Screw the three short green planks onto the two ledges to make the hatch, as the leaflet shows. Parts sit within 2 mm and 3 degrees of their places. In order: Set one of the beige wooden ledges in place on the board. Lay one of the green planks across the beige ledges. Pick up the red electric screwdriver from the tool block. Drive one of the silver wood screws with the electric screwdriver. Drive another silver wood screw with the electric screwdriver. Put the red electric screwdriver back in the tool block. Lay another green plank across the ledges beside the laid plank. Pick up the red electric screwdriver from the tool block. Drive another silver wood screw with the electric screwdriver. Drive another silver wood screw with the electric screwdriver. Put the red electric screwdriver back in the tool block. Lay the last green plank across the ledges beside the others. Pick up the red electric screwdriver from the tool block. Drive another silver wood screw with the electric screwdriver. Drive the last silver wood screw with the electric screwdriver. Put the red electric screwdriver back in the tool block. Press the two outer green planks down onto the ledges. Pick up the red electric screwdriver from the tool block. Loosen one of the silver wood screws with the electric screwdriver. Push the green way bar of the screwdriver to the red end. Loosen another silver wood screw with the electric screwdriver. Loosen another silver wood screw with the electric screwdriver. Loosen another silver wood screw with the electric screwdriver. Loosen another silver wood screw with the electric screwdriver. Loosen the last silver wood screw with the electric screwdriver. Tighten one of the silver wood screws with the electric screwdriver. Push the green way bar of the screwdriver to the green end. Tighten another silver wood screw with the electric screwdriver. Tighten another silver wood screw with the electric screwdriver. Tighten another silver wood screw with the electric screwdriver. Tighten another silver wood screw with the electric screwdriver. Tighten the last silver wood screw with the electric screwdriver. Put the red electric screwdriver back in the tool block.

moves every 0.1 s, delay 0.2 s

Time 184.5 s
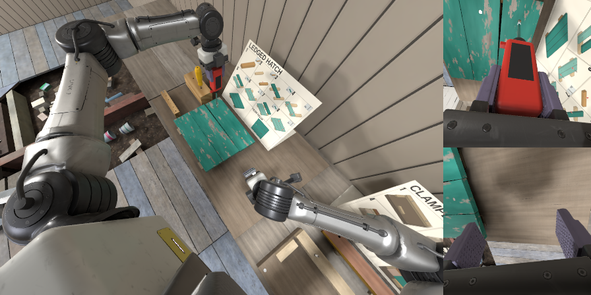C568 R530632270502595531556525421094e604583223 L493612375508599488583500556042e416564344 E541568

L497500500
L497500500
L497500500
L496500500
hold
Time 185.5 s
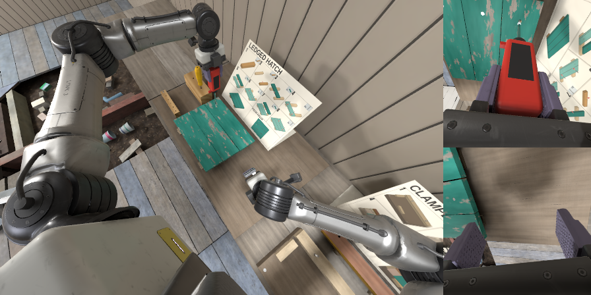C568 R530632270502595531556525421094e604583223 L491612375509599488583499556042e414564343 E541568

L504498500
L505498500
hold
L502501501
L501503501
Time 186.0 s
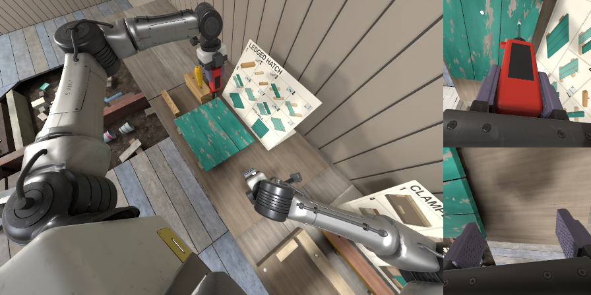C568 R530632270502595531556525421094e604583223 L493612375508599488583500556042e416564344 E541568

L500503500
hold
hold
hold
hold
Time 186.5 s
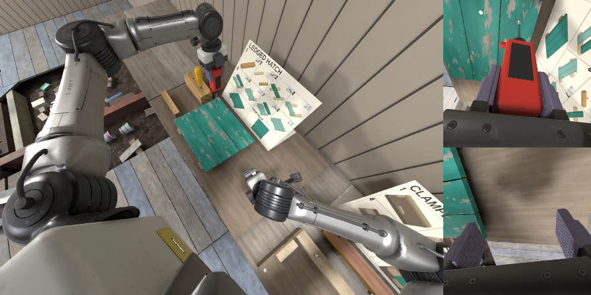C568 R530632271502595532556525421094e604583223 L493612375508599488583500556042e416564344 E541568

hold
hold
hold
hold
L500499500
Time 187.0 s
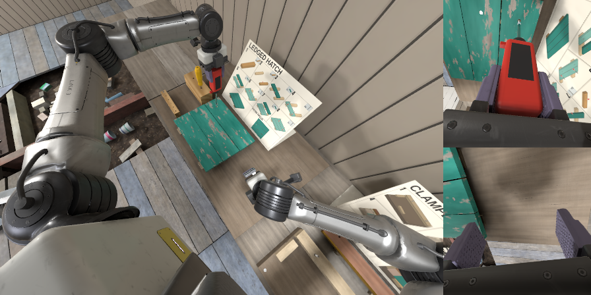C568 R530632270502595531556525421094e604583223 L493613375508599488583500556042e416564344 E541568

L500497500
hold
hold
hold
hold
